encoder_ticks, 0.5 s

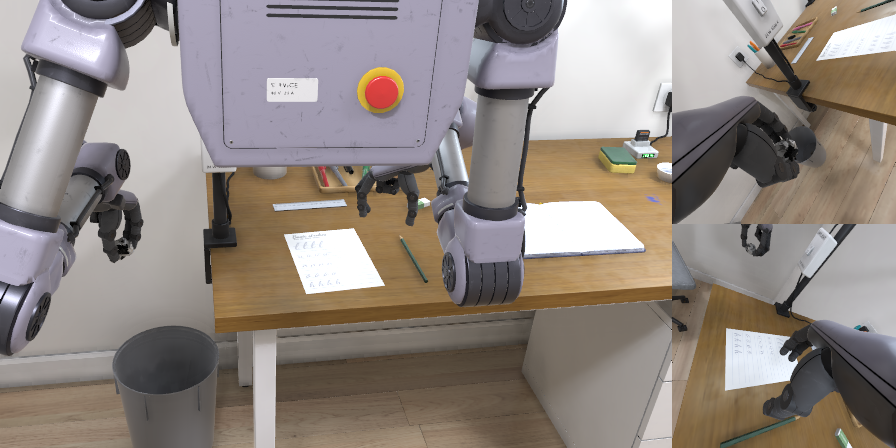R joints -11 2 130 33 -96 -49, 343 -179 862, 0 1 -100, 49 87 0, 70, tips 15 4 125, 24 89 126, 5 89 126, -11 40 66, -27 38 59. L joints -33 21 133 25 -62 -12, 298 284 834, 0 1 -100, -91 42 0, 31, tips 15 -22 124, 22 -66 125, 5 -70 125, -12 -41 61, -27 -39 55. Torso joints 566. Base. Camera -749 100 1479, 85 -15 -50, -14 -99 5
1919,2068,3525,2429,953,1487,70,15,4,125,24,89,126,5,89,126,-11,40,66,-27,38,59,1673,2284,3564,2327,1345,1910,31,15,-22,124,22,-66,125,5,-70,125,-12,-41,61,-27,-39,55,566,0,0,2048

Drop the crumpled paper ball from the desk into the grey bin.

1922,2063,3523,2425,951,1485,70,15,4,125,24,89,125,5,89,126,-11,40,66,-27,38,59,1673,2290,3563,2329,1347,1914,16,15,-26,124,22,-64,125,5,-69,125,-11,-41,61,-27,-39,55,566,-2,38,2038
